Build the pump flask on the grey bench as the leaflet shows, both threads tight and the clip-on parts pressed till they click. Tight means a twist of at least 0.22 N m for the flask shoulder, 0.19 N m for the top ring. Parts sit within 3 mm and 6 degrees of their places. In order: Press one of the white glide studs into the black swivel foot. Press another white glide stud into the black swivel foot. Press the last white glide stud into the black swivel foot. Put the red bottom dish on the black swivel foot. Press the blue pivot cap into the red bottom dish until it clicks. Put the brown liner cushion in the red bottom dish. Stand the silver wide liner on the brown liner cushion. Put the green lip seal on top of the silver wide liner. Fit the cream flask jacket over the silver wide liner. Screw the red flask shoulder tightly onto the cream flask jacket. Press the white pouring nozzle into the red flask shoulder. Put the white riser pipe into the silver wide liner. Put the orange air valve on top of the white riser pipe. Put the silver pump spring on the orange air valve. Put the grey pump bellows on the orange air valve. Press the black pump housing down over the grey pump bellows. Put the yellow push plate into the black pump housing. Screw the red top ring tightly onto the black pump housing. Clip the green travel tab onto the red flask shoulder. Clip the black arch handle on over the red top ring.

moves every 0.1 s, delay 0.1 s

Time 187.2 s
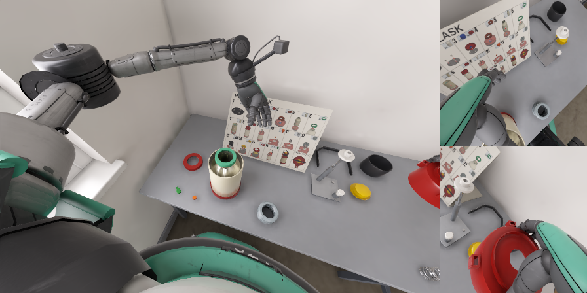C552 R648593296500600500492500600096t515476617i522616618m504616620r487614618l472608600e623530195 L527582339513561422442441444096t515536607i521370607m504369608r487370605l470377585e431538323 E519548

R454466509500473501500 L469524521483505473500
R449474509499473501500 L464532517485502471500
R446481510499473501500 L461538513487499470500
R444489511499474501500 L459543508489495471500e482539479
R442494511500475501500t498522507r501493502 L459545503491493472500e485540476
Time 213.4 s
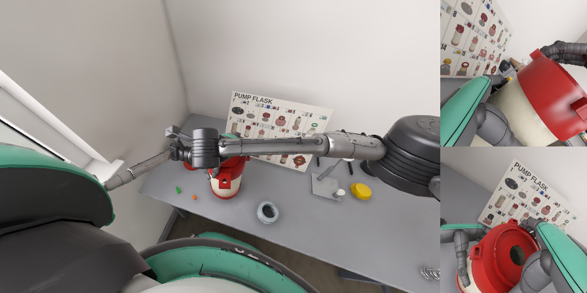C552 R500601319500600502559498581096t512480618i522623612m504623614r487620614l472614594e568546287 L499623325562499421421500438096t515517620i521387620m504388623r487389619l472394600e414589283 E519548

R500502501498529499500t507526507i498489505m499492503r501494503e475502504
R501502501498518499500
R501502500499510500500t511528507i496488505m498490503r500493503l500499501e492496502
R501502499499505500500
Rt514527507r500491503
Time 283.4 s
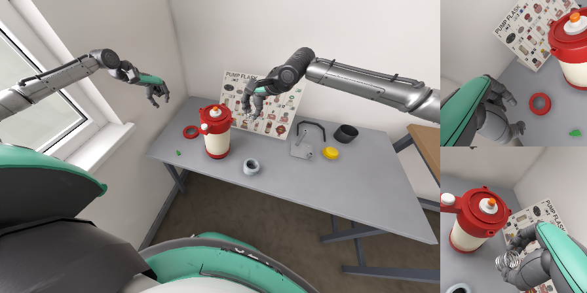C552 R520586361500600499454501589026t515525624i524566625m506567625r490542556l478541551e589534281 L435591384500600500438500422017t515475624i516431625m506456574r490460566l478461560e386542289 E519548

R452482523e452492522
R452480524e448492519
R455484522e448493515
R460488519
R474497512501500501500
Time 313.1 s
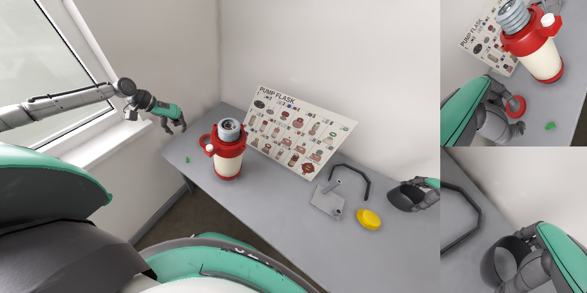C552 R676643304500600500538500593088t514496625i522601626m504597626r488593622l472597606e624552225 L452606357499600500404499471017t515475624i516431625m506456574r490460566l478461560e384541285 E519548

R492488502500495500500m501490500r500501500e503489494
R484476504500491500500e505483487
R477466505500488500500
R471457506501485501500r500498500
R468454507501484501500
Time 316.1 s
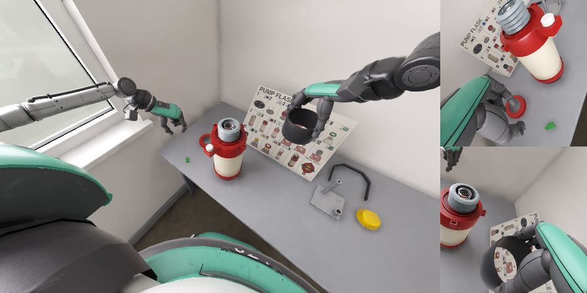C552 R549571332497600501461498592088t515496625i521600626m504596626r488593622l472597606e620530248 L452606357499600500404499471017t515475624i516431625m506456574r490460566l478461560e384541285 E519548

R443492513e475491544
R443493512e471490543
R444493512i498483503r500499500e469492540
R444492512e464492539
R444492512e461494537
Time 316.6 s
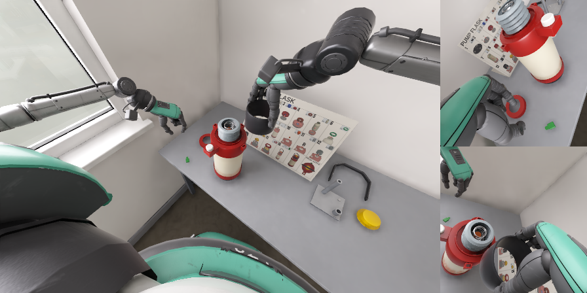C552 R524568337497600501461498592088t515496625i521600626m504596626r488594622l472597606e609527265 L452606357499600500404499471017t515475624i516431625m506456574r490460566l478461560e384541285 E519548

R447494511e461493532
R454498510500500501500
R470503507
R487509503
R499508500
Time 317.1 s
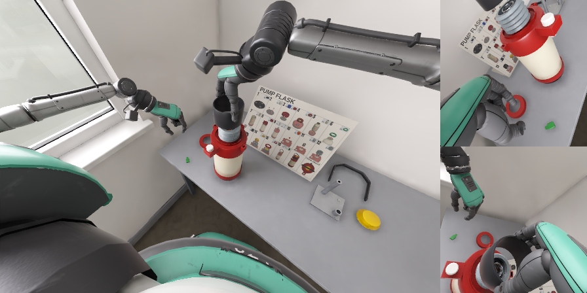C552 R502568342497600501461498592087t515496625i521600626m504596626r488594622l472597606e591525280 L452606357499600500404499471017t515475624i516431625m506456574r490460566l478461560e384541285 E519548

R501504499
hold
hold
hold
R503504500501500500500
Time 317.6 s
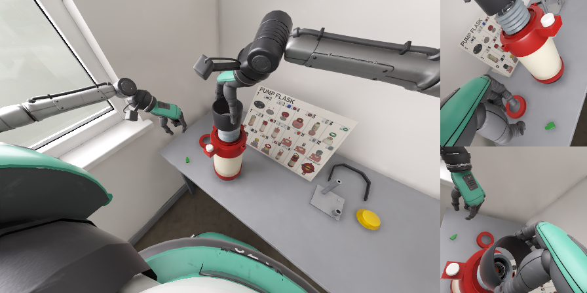C552 R502569342497600501461498592087t515496625i521600626m504596626r488594622l472597606e591526280 L452606357499600500404499471017t515475624i516431625m506456574r490460566l478461560e384541285 E519548

R506511499502500501500
R505522499502500501500t501536500
R503530500
R500529500e501511500
R500521500
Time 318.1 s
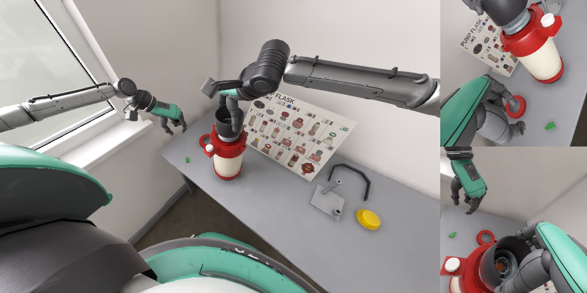C552 R504580342495600503461495592087t515496625i521600626m504596626r488594622l472597606e593531279 L452606357499600500404499471017t515475624i516431625m506456574r490460566l478461560e384541285 E519548

R499514500
R500510499
R500506499
hold
hold
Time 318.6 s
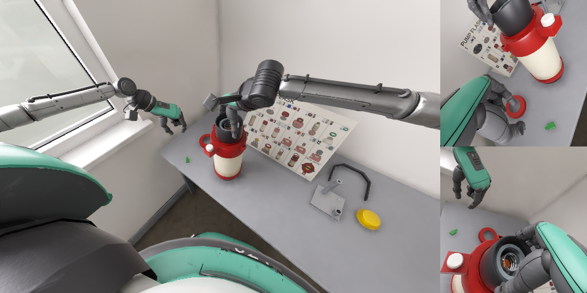C552 R504584342495600503460495592087t515496625i521600626m504597626r488594622l472597606e593533279 L452606357499600500404499471017t515475624i516431625m506456574r490460566l478461560e384541285 E519548

hold
R500502500
R500504500
R500506500
R500505500
R500505500
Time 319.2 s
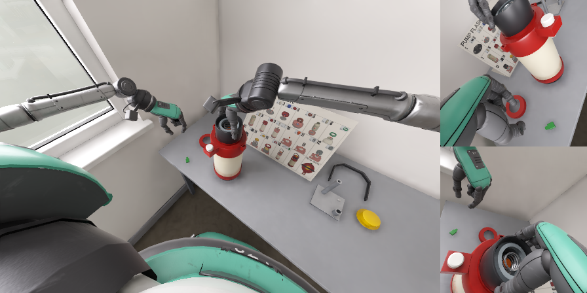C552 R504586342495600503461495592087t515496625i521600626m504596626r488594622l472597606e592534279 L452606358499600500404499471017t515475624i516431625m506456574r490460566l478461560e384541286 E519548

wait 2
R501502500
R501499500
R501497500
R500495500
hold
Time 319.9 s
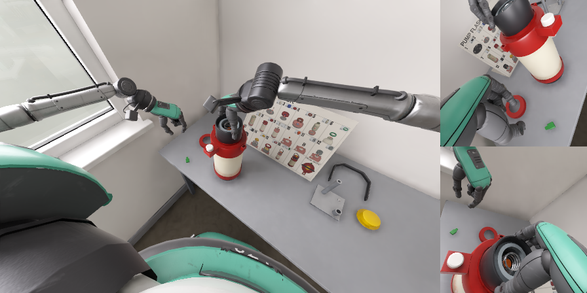C552 R504586342496600503461496592087t515496625i521600626m504597626r488594622l472597606e593534279 L452606357499600500404499471017t515475624i516431625m506456574r490460566l478461560e384541285 E519548

hold
hold
Ri498485502
R500497499
R500499499
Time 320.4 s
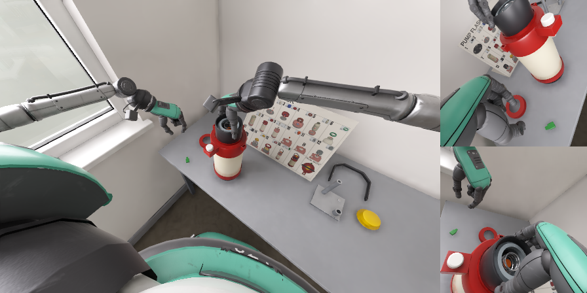C552 R504585342495600503461495592087t515496625i521600626m504597626r488594622l472597606e593534279 L452606357499600500404499471017t515475624i516431625m506456574r490460566l478461560e384541285 E519548

R500500499t501518502i499492502m501495500
Rt500501500i501500500m500501500r501500500
R500500499t500499500i500501500r500501500l500501500
Rt500499500i500502499m500502500r500502500l500502499
Rt500499500i500503499m500502500r500503500l500502499
Rt500499500i500504499m500503500r500503500l500503499
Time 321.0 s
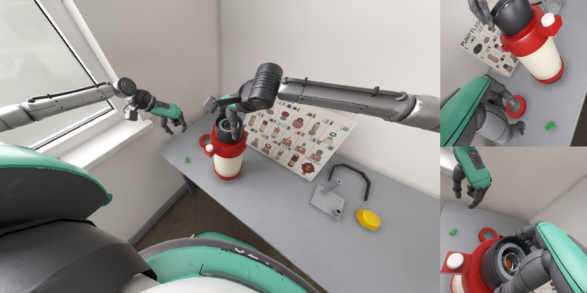C552 R504585342495600504461495592092t515493624i521601626m504599626r488595622l472597606e593534279 L452606357499600500404499471017t515475624i516431625m506456574r490460566l478461560e384541285 E519548

Rt500492497i500508496m500509498r500508500l499509495
Rr500511498l499510494
Ri500504498m500506498r500510498l500505497
Rr500506499l500502499
hold
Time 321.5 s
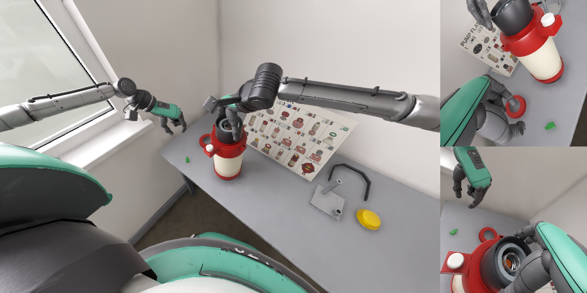C552 R504585342495600503461495592096t515486622i521606624m504608624r488608620l472607601e593534279 L452606357499600500404499471017t515475624i516431625m506456574r490460566l478461560e384541285 E519548

hold
R500497500l500500499
R500492500l500501499
R500483500l500501499
R500473499l500502499e500485500
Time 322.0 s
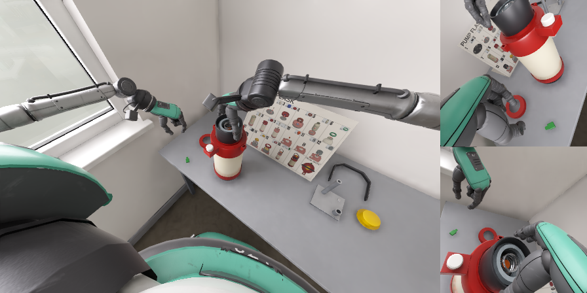C552 R504584342496600503461495592096t515485621i521605624m504609624r488610620l472605602e593533279 L452606357499600500404499471017t515475624i516431625m506456574r490460566l478461560e384541285 E519548

R500471499l500502499
R500476500
R500486500l500502499
hold
hold
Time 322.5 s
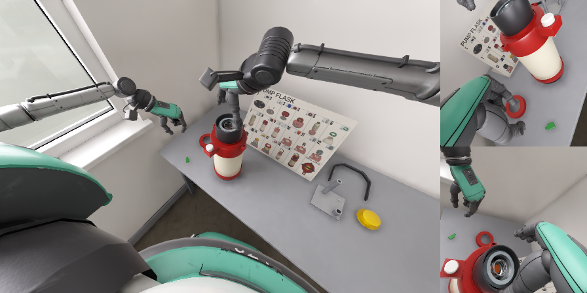C552 R504573342496600503461495592096t515485621i521605624m504609624r488610620l472607601e593527279 L452606357499600500404499471017t515475624i516431625m506456574r490460566l478461560e384541285 E519548

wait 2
Ri501503498m501500500r500492501l500499500
Rt500501501i502502499m502499500r500461498l501479507
Rt500502502i502501500m502498501r501436472l505448499
Rr502446452l507437470
Rr501474454l504460453
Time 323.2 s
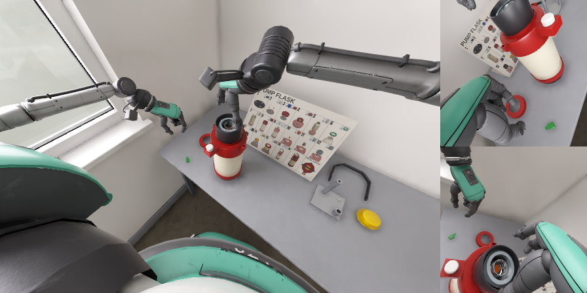C552 R504573342496600503461495592096t515486622i523604625m506608624r489552604l476565605e593528279 L452606357499600500404499471017t515475624i516431625m506456574r490460566l478461560e384541285 E519548

Ri501501500m501499501r501495475
Rr501499495l500500485
Rr501500498l501500496
R504500498t500501500r500500498
R509500496500499500500
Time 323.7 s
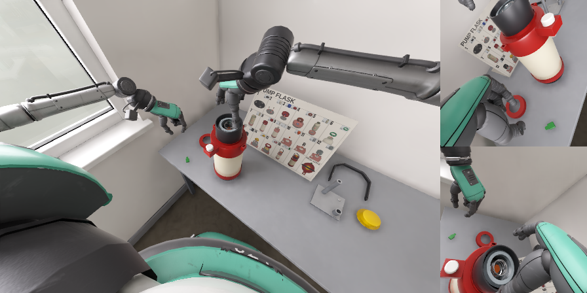C552 R504573342496600503461495592096t515488623i524606624m507606625r490540569l479539560e593528278 L452606357499600500404499471017t515475624i516431625m506456574r490460566l478461560e384541285 E519548

R520501492500497499500t500501501i500499501m500498500r500500498
R533502487500495499500
R544503481500494499500t500502501i500497501m500497500e536502469
R551504478500493500500e539502461
R554504477500493500500m499500500e540503454
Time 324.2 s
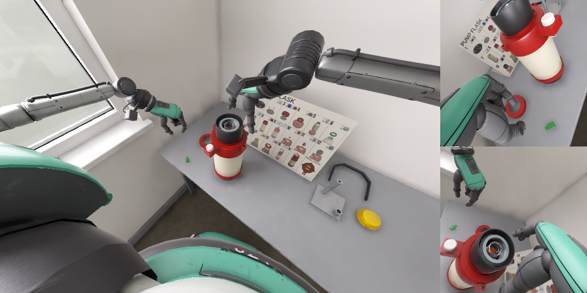C552 R518574336496600503454495589096t515490624i524602625m507604625r490540567l479539560e607529266 L452606357499600500404500471017t515475624i516431625m506456574r490460566l478461560e384541285 E519548

R554504477499493499500t500508502i500498500m500497500r500501499l500500499
R554504477499493499500t500503501i500501500m500498500
R554504478499492499500t500505501i500501499m500498500
R555504477499492499500t500513502i500498500m500494500r500500498l500501498
R555503477499492499500t500500499i500500499m500497500r500500501l500500501
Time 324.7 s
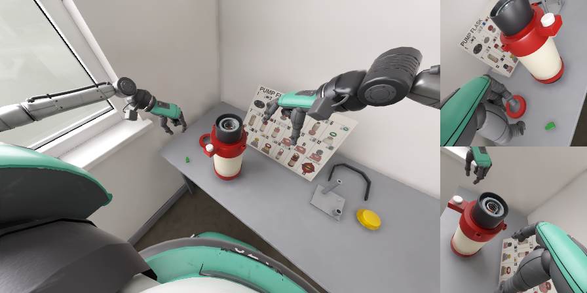C552 R542576326496600503445496583090t515495625i524599626m506601625r490540566l479539559e620531247 L452606357500600500404500471017t515475624i516431625m506456574r490460566l478461560e384541285 E519548

R554504477499493499500t500497499m500498500r500500501l500500501e513500450
R554504478499493499500i501505498
R554504478499492499500t500500499i501505498m500498500
R555504477499492499500i500505498
R555505477499492499500t500503500i500500498m500497500
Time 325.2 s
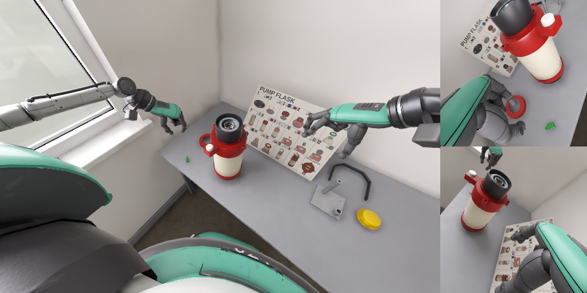C552 R572578314497600502433497574083t515497625i524595627m506597625r490540566l479539560e627533218 L452606357499600500404500471017t515475624i516431625m506456574r490460566l478461560e384541285 E519548

R555505477499493499500t500509501i500503499m500495500r500500499l500500499
R553509478499493499500t500503500i500506498m500498500r499500500l501500500
R552514478499492499500i500501499m500499500
R550521479499491499500l500500501
R547528480499491499500i500497500m500499500
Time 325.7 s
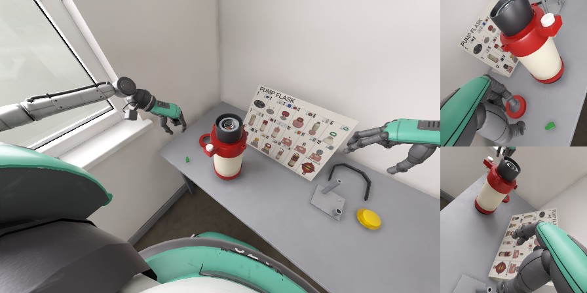C552 R598582303498600501424498565078t515502624i523597626m506593625r490540566l479539559e626533205 L452606357499600500404499471017t515475624i516431625m506456574r490460566l478461560e384541285 E519548

R542535482499492499500i500496500
R538540484500492499500t500501500i500498500r501500500
R535544486500492499500t500506500m500497499r501500499l501500499
R532547487500492499500t501500500i500499500m500500499r501500500l501500500
R530548487499493498500t500498500m500501500
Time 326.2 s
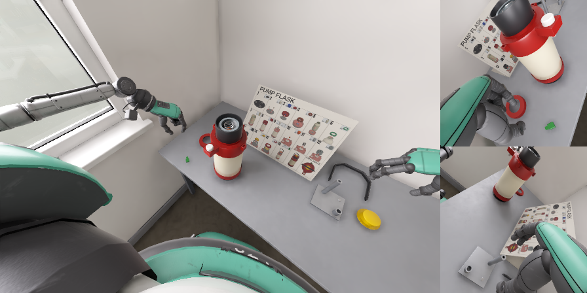C552 R618601295498600501415498553073t515504624i523594626m506591625r490540566l479539559e626535205 L452606357499600500404499471017t515475624i516431625m506456574r490460566l478461560e384541285 E519548

R529549487499493498500
R530548488500493499500r499500500e502509521
R530548488500492499500
R528546489500493499500
R524546489500494499500
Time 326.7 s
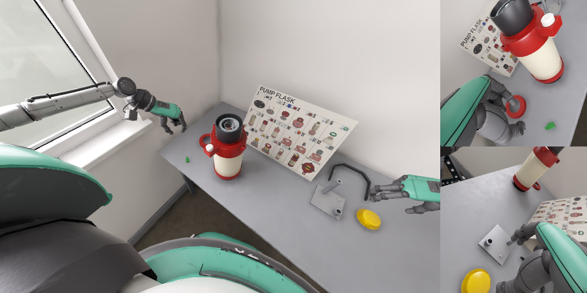C552 R633626289499600500409499542076t515501624i523593626m506592625r490540566l479539560e626541216 L452606357499600500404499471017t515475624i516431625m506456574r490460566l478461560e384541285 E519548

R517538492500495499500
R509527496
R502515499
R500506500
hold
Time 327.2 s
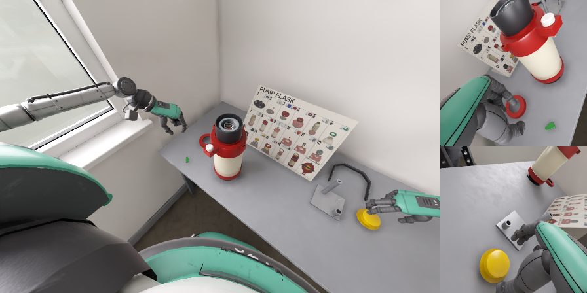C552 R639640286500600500407500537076t515501624i523593626m506592625r490540566l479539560e625548223 L452606357499600500404499471017t515475624i516431625m506456574r490460566l478461560e384541285 E519548

hold
R500503500
R500508501
R499516501
R498521501t500501500i500499500m500499500
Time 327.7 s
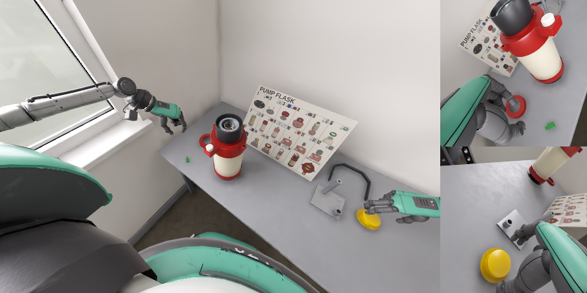C552 R639643286500600500407500537076t515501624i523593626m506592625r490540566l479539560e624549224 L452606357499600500404499471017t515475624i516431625m506456574r490460566l478461560e384541285 E519548

R499523501t500504500m500498500l500500499
R500522501t500501500m500499500l500500499
R500517500l500499500
R500512500l500500501
R500506500t500499500
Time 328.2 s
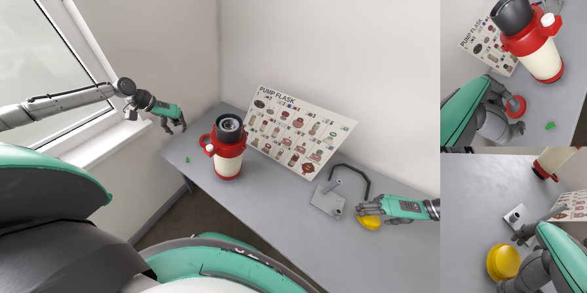C552 R638653287500600500407500537074t515503624i523592626m506591625r490540566l479539560e622556229 L452606357499600500404499471017t515475624i516431625m506456574r490460566l478461560e384541285 E519548

hold
hold
Rt500503500i500499500m500497500
Rt500505500i500496500m500495500
Rm500495500
Rt500504500i501496500m500495500
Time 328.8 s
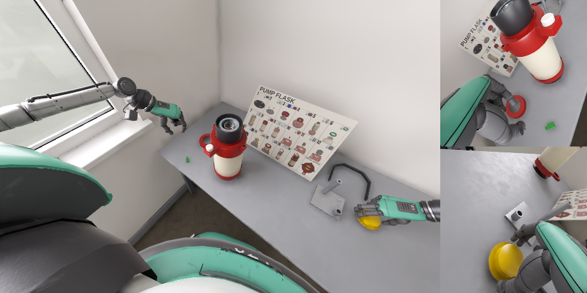C552 R639654287500600500407500537067t515506624i523590626m506587625r490540566l478539560e622556230 L452606357499600500404499471017t515475624i516431625m506456574r490460566l478461560e384541285 E519548

Rt500504500i501497500m500495500
Rt500504500i500496500m500495500
Rt500504500i500496500m500495500
Rt500504500i500496500m500495500
Rt500504500i500496500m500495500
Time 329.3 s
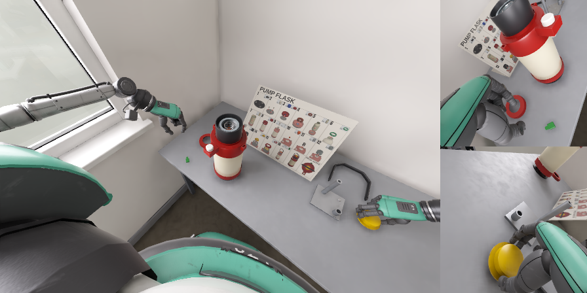C552 R639654287500600500407500537055t515512624i524584626m506580625r490540566l478539560e622556230 L452606357499600500404499471017t515475624i516431625m506456574r490460566l478461560e384541285 E519548

Rt500499500i500495500m501500500
Ri500495500m500501500
Ri500495500
Ri500494500
Rt500505500i500498500m500497500l500500499
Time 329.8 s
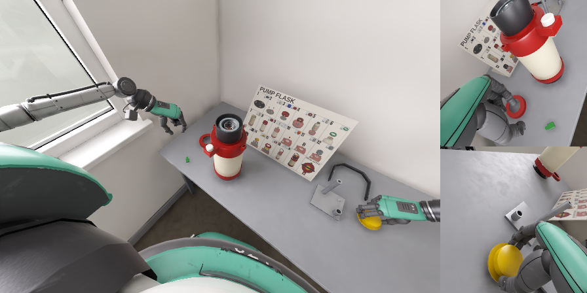C552 R639654287500600500407500537053t515510624i524577626m506580625r490540566l478539560e622556230 L452606357499600500404499471017t515475624i516431625m506456574r490460566l478461560e384541285 E519548

Rt501515499i499495499m500493499r500500498l501500497
Rt502523497i499492498m500490498r500500497
R500496500t502523496i499489498m500491497r500500497l501501497
R500491500t501523496i499487498m500488497r500500497l501500497
R500486500r500500497l501500498
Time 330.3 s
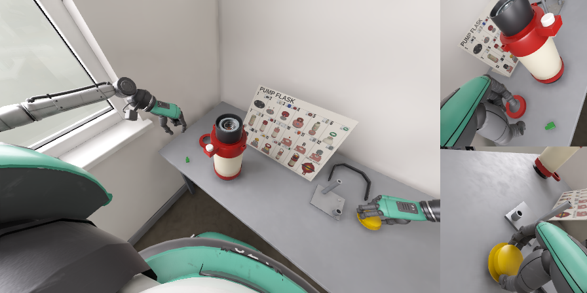C552 R638654287500600500407500537049t515513624i524577625m506578625r490540563l479539557e622556229 L452606357499600500404499471017t515475624i516431625m506456574r490460566l478461560e384541285 E519548

R500484500r500500497l500500498
R500486500r500500497l500500498
hold
Rr500501497l500501498
hold
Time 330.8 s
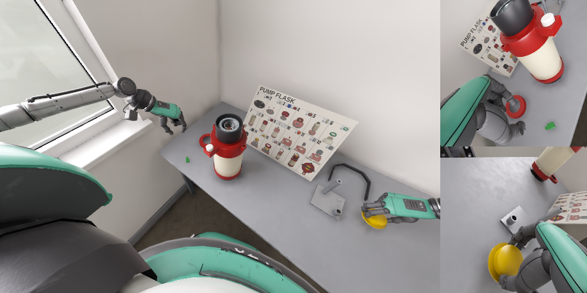C552 R639648287500600500407500537048t515513624i524576626m506577625r490540558l479540553e623552226 L452606357499600500404499471017t515475624i516431625m506456574r490460566l478461560e384541285 E519548

hold
R497493501500501500500t502523496r500501499l500501499
R494485503500502500500e504487492
R489471506500503500500
R483460507500503500500r500501499
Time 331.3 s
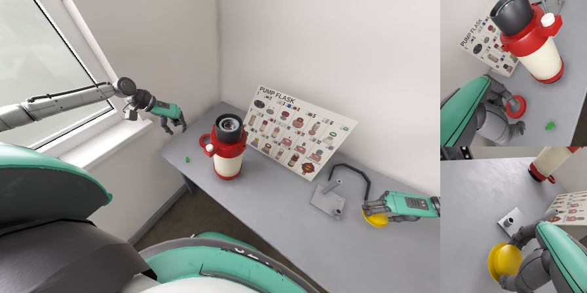C552 R636642288500600500408500539048t515513624i524576626m506577625r490542557l478541551e625548223 L452606357499600500404499471017t515475624i516431625m506456574r490460566l478461560e384541285 E519548

R479451508500504500500
R477447509500504500500
R477446510500505500500
R477446510500505501500
R477445510500505501500
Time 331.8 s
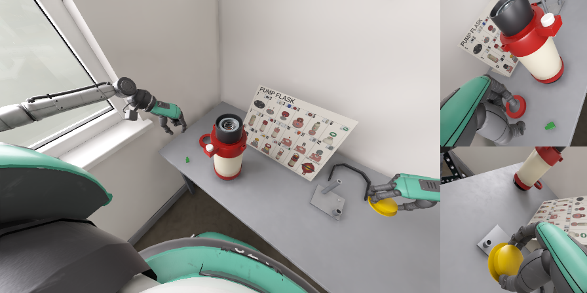C552 R627620292501600500411501545048t515513624i524576626m506577625r490542556l478541551e626539212 L452606357499600500404499471017t515475624i516431625m506456574r490460566l478461560e384541285 E519548

R477445510500504501500
R477446510500504501500
R477446510500504501500
R476446510500505500500
R473448511500505500500
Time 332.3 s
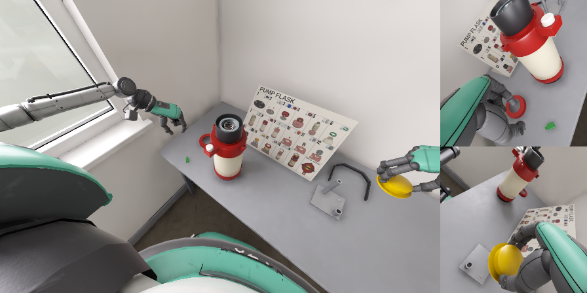C552 R614590297501600500415501553048t515513624i524576626m506577625r490542556l478541551e626533205 L452606357499600500404499471017t515475624i516431625m506456574r490460566l478461560e384541285 E519548

R468452514500505501500
R463457516500505501500
R456466519500505501500e503495516
R451475521500505500500e503494521
R447485523501505500500e502495526
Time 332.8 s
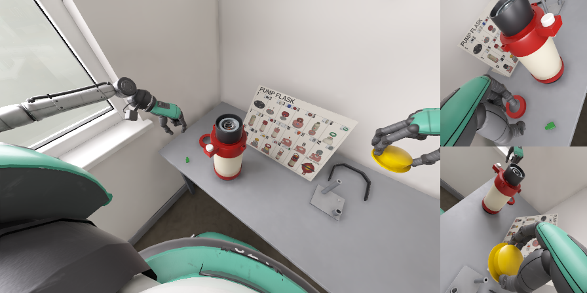C552 R594571305501600500420501560048t515513624i524576626m506577625r490542556l478541551e626531211 L452606358499600500404499471017t515475624i516431625m506456574r490460566l478461560e384541286 E519548

R446493524501505501500e501497530
R445497524500505501500
R445499524500505501500
R444500524501505500500
R444500524501504501500e492496544
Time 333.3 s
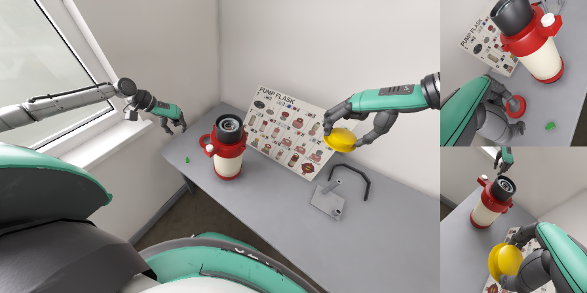C552 R567569317501600500426501567048t515513624i524576626m506577625r490542556l478541551e626530229 L452606358499600500404499471017t515475624i516431625m506456574r490460566l478461560e384541285 E519548

R444500523501504501500e488493546
R445500524501505500500e486492545
R445499524501505500500e481491547
R445500524501505500500
R445500524501505501500
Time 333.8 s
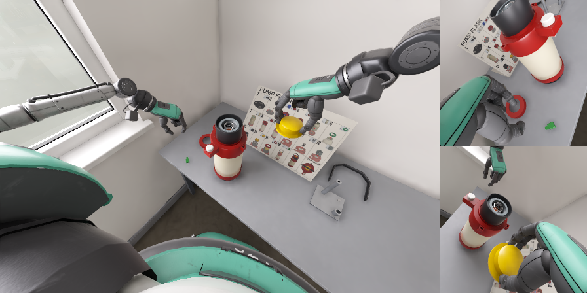C552 R540569328501600500431501572048t515513624i524576626m506577625r490542556l478541551e617526253 L452606358499600500404499471017t515475624i516431625m506456574r490460566l478461560e384541286 E519548

R445500524501504501500
R445500524501504501500e465492543
R445500524500505500500
R448501523500505500500
R454502520501504500500
